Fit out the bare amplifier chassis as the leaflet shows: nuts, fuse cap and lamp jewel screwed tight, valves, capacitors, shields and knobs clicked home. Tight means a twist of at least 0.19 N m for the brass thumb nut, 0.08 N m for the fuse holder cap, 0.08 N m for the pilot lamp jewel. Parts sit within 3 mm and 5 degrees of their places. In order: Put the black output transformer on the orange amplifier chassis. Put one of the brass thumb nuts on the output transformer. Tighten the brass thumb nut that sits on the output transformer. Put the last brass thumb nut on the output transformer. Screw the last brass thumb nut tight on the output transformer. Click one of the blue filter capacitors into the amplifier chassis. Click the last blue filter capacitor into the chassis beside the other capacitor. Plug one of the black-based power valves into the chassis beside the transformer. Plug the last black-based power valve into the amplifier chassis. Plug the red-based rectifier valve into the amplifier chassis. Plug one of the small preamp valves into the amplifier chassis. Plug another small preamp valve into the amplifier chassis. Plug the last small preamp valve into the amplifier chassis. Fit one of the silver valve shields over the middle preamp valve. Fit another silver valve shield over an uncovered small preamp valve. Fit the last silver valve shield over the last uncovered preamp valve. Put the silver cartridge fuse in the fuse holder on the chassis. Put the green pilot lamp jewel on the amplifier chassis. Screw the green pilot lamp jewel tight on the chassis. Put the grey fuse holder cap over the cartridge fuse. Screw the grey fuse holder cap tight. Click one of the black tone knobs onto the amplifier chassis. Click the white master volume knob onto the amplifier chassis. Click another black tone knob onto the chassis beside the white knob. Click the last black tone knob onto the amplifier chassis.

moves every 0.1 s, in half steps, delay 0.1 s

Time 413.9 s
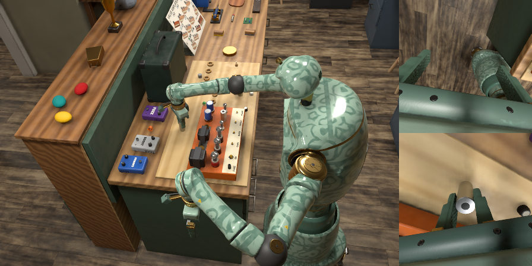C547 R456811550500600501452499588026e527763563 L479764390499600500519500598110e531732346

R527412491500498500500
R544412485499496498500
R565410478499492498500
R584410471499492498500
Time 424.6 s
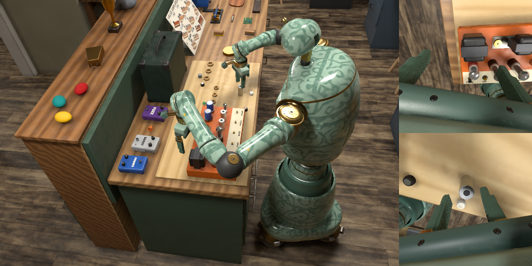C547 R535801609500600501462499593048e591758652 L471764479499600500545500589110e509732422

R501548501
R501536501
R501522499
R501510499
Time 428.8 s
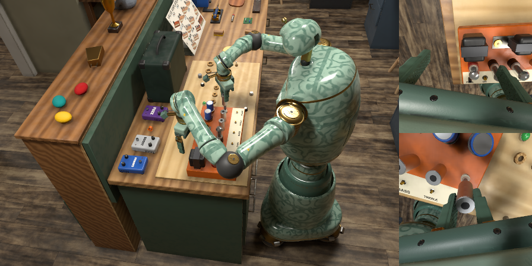C547 R512784563500600501462499593026e553742620 L471764479499600500545500589110e509732422

R501534499
R500536500
R500532500
R503522500
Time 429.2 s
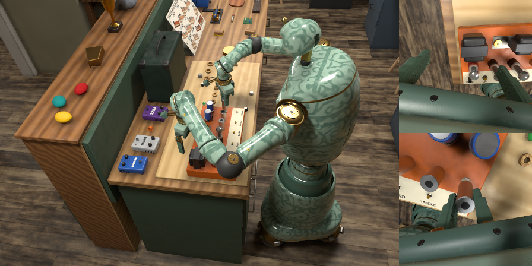C547 R512791563500600501462499593026e554747620 L471764479499600500545500589110e509732422

R503514500
R501508501
R501506501
hold
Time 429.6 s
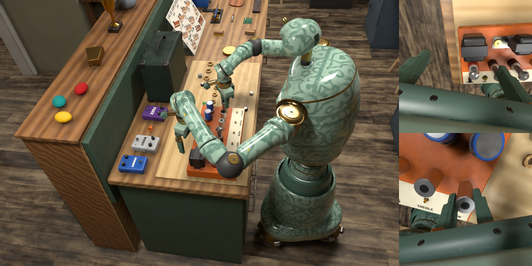C547 R512795563500600501462499593026e554750620 L471764479499600500545500589110e509732422

R503502500
hold
hold
R499500501
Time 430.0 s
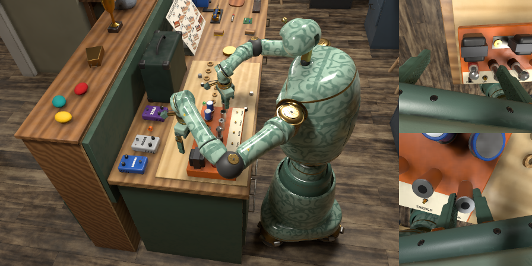C547 R513795563500600501462499593026e554751620 L471764479499600500545500589110e509732422

R499500499
R502500496
hold
R503500500
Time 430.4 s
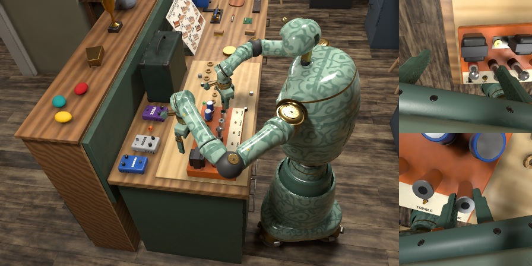C547 R512796563500600501462499593026e554751620 L471764479499600500545500589110e509732422

hold
R500502500
R500502500
hold
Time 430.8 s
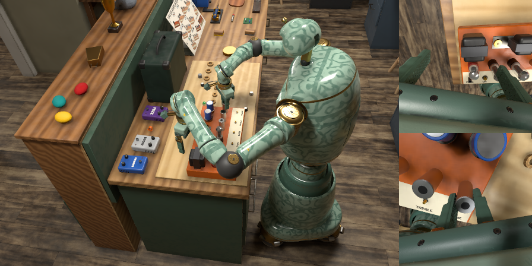C547 R513796563500600501462499593026e554751620 L471764479499600500545500589110e509732422

hold
R500504500
R500508500
R501510499
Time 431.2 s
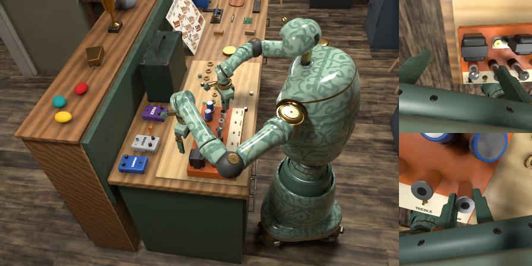C547 R512797563500600501462499593026e554752620 L471764479499600500545500589110e509732422

R501510499
hold
hold
R501504499
R501500499
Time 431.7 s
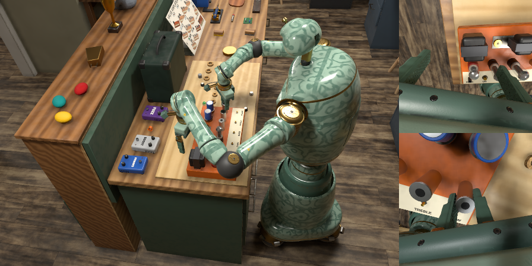C547 R512798563500600501462499593026e554752620 L472764479499600500545500589110e509732422

hold
hold
R501500499500500500517
hold
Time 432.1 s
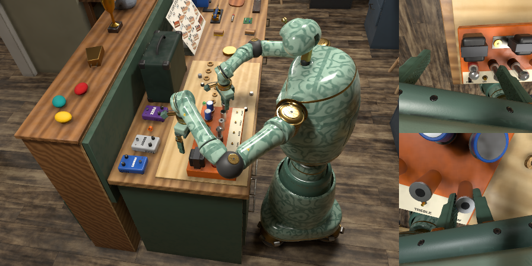C547 R512798563500600501462499593026e554752620 L471764479499600500545500589110e509732422

hold
R500498500
R500492500
R501464501
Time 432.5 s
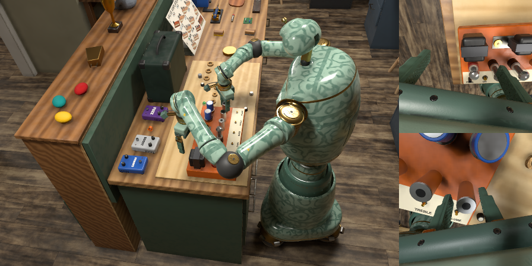C547 R512798563500600501462499593043e554752620 L471764479499600500545500589110e509732422

R503434506
R506418524500502500500
R512420549499506499500e517442536
R520446582499512499500e538466560
